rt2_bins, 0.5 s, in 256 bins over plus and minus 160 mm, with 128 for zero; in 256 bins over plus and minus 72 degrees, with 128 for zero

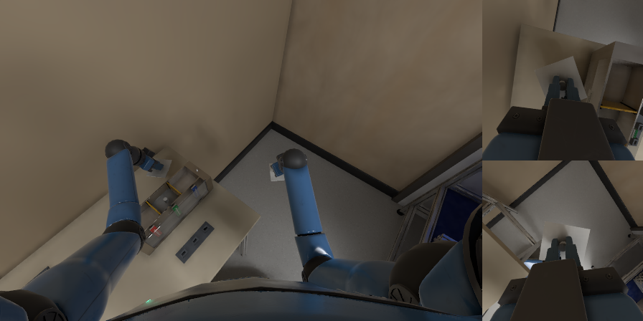R 548 -218 143, 42 -5 -91, 26 -95 18, 15. L 638 293 114, 30 -27 -92, -68 -73 -1, 15. Base. Camera 100 -7 908, 55 -6 -83, -10 -99 0

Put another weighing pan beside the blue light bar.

0 128 128 128 128 128 128 254 107 95 190 132 140 97 255 128 128 128
